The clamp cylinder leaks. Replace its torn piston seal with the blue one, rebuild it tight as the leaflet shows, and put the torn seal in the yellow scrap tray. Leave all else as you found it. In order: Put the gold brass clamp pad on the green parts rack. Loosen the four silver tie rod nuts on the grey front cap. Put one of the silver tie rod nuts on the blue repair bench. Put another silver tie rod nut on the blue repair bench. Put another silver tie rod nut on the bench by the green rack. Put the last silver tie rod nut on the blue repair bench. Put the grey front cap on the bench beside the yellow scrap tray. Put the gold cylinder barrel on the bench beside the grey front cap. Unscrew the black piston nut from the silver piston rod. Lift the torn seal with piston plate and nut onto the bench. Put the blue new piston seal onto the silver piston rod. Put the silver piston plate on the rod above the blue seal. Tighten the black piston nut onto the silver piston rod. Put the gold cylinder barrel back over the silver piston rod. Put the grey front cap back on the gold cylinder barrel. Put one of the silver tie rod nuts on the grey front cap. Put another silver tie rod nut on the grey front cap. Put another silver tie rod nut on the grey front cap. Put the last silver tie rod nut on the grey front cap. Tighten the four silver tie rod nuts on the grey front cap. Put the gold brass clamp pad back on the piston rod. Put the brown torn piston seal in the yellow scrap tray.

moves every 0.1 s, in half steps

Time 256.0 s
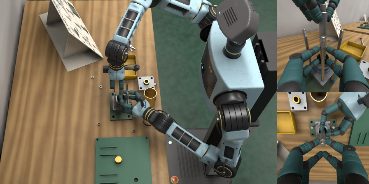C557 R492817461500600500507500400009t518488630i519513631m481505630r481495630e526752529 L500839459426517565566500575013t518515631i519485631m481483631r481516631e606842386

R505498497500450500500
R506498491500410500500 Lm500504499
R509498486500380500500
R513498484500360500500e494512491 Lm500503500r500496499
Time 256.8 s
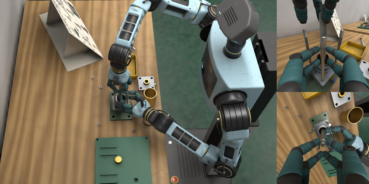C557 R495817457500600500598500480009t519488630i519513631m481505630r481495630e524756528 L499839459426517565566500575013t518515631i519485631m481485631r481517632e606841386

R526498501500352500500
R525498507500352500500 Lr500494498
R522498513500350500500
R519498516500350500500 Lm500503500r500494498
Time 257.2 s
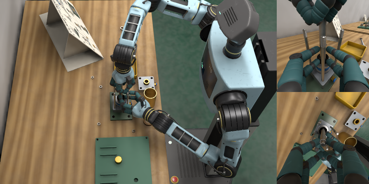C557 R499817458500600500578500562009t519488630i519513631m481505630r481495630e524759530 L499839459426517565566500575013t518515631i519485631m481485631r481516631e606841386

R518500520500350500500
R514498521500350500500e502510521
R509498524500350500500e503508523 Lr500494499
R503498525500350500500e503510523
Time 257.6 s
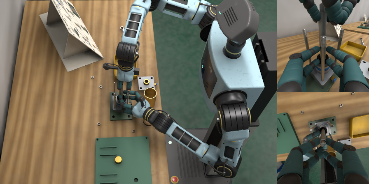C557 R501817461500600500502500600009t519488630i519513631m481505630r481495630e524761534 L500839459426517565566500575013t518515631i519485631m481484632r481516631e606841386

R499500524500350500500e502510519 Lr500494499
R493500523500350500500
R490498520500350500500t500525486i500461471 Lm500505499
R484498517500350500500
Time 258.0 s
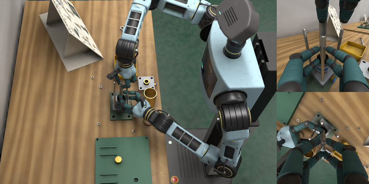C557 R500817465500600500424499565009t519488630i519513631m481505630r481495630e524763537 L500839459426518565566500575013t518515631i519485631m481484632r481516631e606841386

R481500512500350500500 Lr500493498
R480500508500350500500
R479498504500350498500 Lm500505499
R478498496500350498500
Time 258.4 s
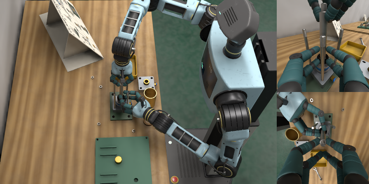C557 R496817466500600500401500483009t519488630i519513631m481505630r481495630e524766538 L500839459426518565566500575013t518515631i519485631m481484631r481516631e606841386

R477500491500358500500 L497498504
R486500491500400500500 L502498498
R495500497500454500500 L507498495m500506499
R504498503500528500500e500492498 L509498496r500492498
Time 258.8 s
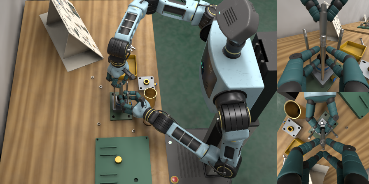C557 R493817465500600500430500429009t519488630i519513631m481505630r481495630e523767535 L500839458426518565566500575013t518515631i519485631m481485631r481516631e607841385

R511498506500588500500 Lm500505498
R516498509500626500500
R521498508498640500500 Lm500502499r500499499
R524498505498644500500 Lm500500499r500501500
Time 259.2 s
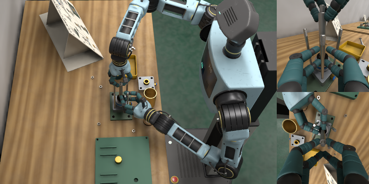C557 R495817466500600500402500479009t519488630i519513631m481505630r481495630e524766537 L501839458426517565566500575013t518515631i519485631m481489630r481508629e607841385

R524498501500644500500 Lm500498501r500503501
R523498497500644500500e504484503 Lm500497501r500505502
R524498493500644500500 Lr500506502
R521498488500644500500 Lm500498500
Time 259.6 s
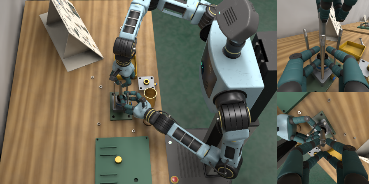C557 R499817466500600500419500559009t519488630i519513631m481505630r481495630e524763538 L501839458426517565566500575013t518515631i519485631m481486631r481513631e607841385

R517498485500644500500i501461470
R512498482500644500500 Lm500499500
R510498480500644500500
R504500478500644500500e499482477
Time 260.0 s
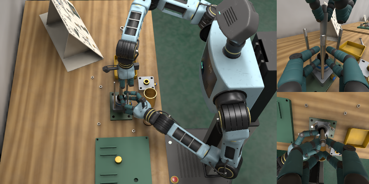C557 R501817463500600500491500600009t519488630i519513631m481505630r481495630e524762536 L501839458426517565566500575013t518515631i519485631m481485631r481515631e607841385

R501500478500644500500
R496498479500644500500
R491498482500642500500
R487498485500642502500
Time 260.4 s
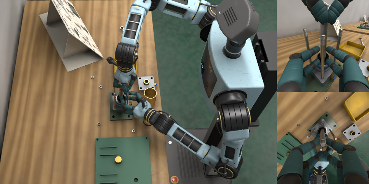C557 R500817459500600500560500580009t519488630i519513631m481505630r481495630e524759532 L501839458426517565566500575013t518515631i519485631m481485631r481515631e607841385

R484498489500644502500
R483498492500644500500
R481498494500644500500
R480498500500644500500e503484486
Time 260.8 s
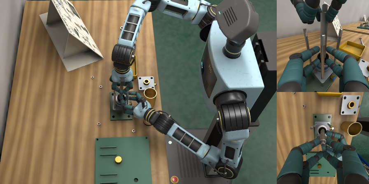C557 R497817457500600500600500498009t519488630i519513631m481505630r481495630e524757529 L501839458426517565566500575013t518515631i519485631m481485631r481515631e607841385

R481498504500644500500e504480489
R483498511500642502500
R485498515500642502500
R488498520500642500500 L499498504
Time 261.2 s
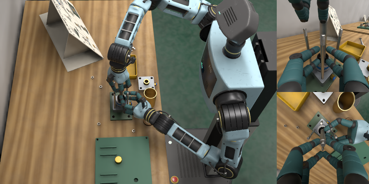C557 R493817458500600500565500424009t519488630i519513631m481505630r481495630e525754528 L501839458426517565566500575013t518515631i519485631m481485631r481515631e607841385

R489498522500636500500 L497498505
R494498517500598500500 L494500507
Ri501461470 L494500507
Ri501461470 L494500507m500501500
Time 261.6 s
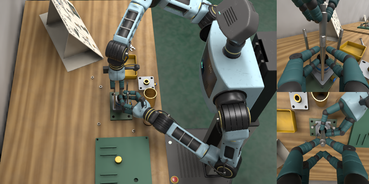C557 R492817461500600500508500400009t519488630i519513631m481505630r481495630e526752529 L500839459426517565566500575013t518515631i519485631m481484631r481515631e607841386

Ri501461470
R502498502i501461470 Lm500502500
Ri501461470 Lr500499500
Ri501461470 L499500504500500500500m500503500
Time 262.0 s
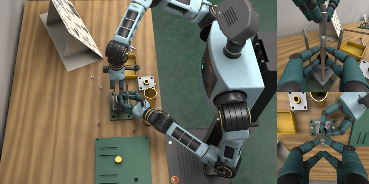C557 R492817461500600500507500400009t519488630i519513631m481505630r481495630e526752529 L500839459426517565566500575013t518515631i519485631m481484631r481516631e606841386

Ri501461470
Ri501461470
R504498501500496500500i501461470 Lm500503499
R502498498500478500500i501461470
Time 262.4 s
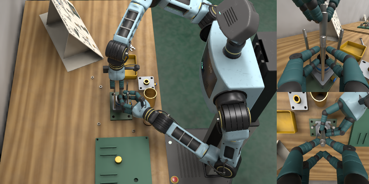C557 R492817461500600500508500400009t519488630i519513631m481505630r481495630e526752529 L500839459426518565566500575013t518515631i519485631m481484631r481516631e606841386

R503498495500452500500i501461470 Lm500504499
R506498491500412500500i501461470
R509498487500380500500i501461470 Lr500498500
R513498484500360500500t499525486i501461470 Lr500497500
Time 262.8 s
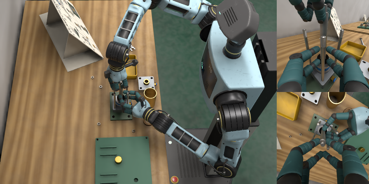C557 R492817459500600500557500418009t519488630i519512631m481505630r481495630e525754529 L500839459426517565566500575013t518515631i519485631m481486631r481518632e606841386

R517498485500352500500i501461470 Lr500496499
R521498488500350500500i501461470 Lr500495499
R522498490500350500500i502461470 Lm500501500
R525498497500352500500i502461470e499508506 Lr500494498
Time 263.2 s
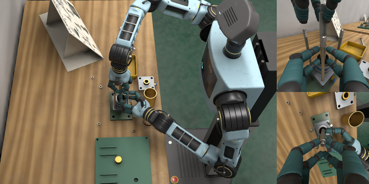C557 R495817457500600500600500491009t518488630i519512631m481505630r481495630e524757528 L500839459426517565566500575013t518515631i519485631m481486631r481517632e606841386

R526498501500352500500i502461470
R525498507500350500500i502461470 Lr500494498
R522498511500350500500i502461470 Lr500494498
R519498516500350500500i502461470 Lm500502500
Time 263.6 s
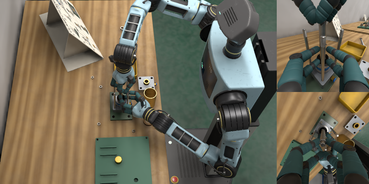C557 R499817458500600500571500571009t518488630i519513631m481505630r481495630e524759530 L500839459426518565566500575013t518515631i519485631m481485631r481516631e606841386

R519498518500350500500i502461470 Lr500494498
R514498521500350500500i502461470
R509498524500350500500i502461470 Lm500502500
R503498525500350500500i502461470e503510523
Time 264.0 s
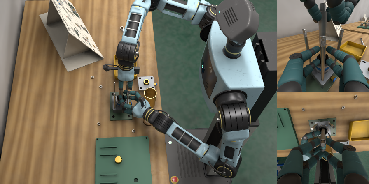C557 R501817462500600500491500600009t518488630i519513631m481505630r481495630e524762534 L500839459426518565566500575013t518515631i519485631m481484631r481515631e606841386

R497500524500352500500i502461470e504508521 L497500505m500503500
R493498523500350500500i502461470
R490498520500350500500i502461470 Lr500494499
R484498517500350500500i502461470
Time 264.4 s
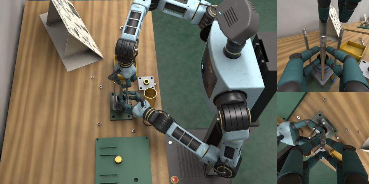C557 R500817465500600500418500557009t518488630i519513631m481505630r481495630e524763537 L500839459426518565566500575013t518515631i519485631m481484631r481516631e606842386

R481500512500350500500i502461470
R480500508500350500500i502461470 L497500505m500503500
R479498504500350500500i502461470 Lr500493498
R478498496500350500500i502461470e495504485 Lm500503500
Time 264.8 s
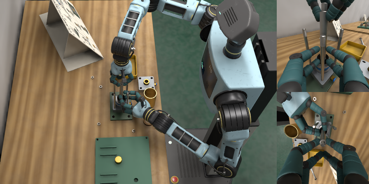C557 R496817466500600500404500473009t518488630i519513631m481505630r481495630e524766538 L500839459426518565566500575013t518515631i519485631m481485631r481516631e606842386

R477498491500358500500i501461470 L497500504
R484498490500398500500i501461470 L502500500
R493498494500454500500i501461470 L507500495
R504498503500528500500i501461470 L509500496
